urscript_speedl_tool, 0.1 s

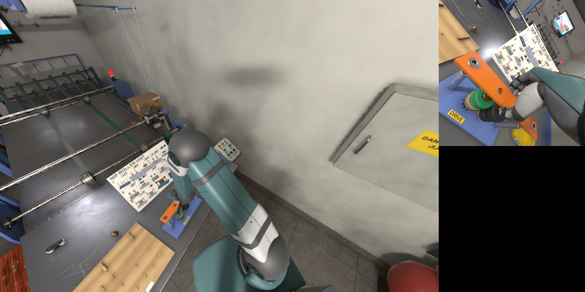R -236 803 388, 8 98 16, -89 0 46, 38, tips 15 19 124, 23 72 125, 6 72 125. Base. Camera 993, 0 69 72, 100 0 0

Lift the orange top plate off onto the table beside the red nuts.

speedl(in_tool([-0.128, -0.008, -0.039, 0.03, -0.01, 0.23]), a=5)
rq_move(193)
set_thumb([0.000, 0.000, 0.000])
set_index([0.000, 0.000, 0.000])
set_middle([0.000, 0.000, 0.000])
set_base([0.000, 0.000, 0.00])
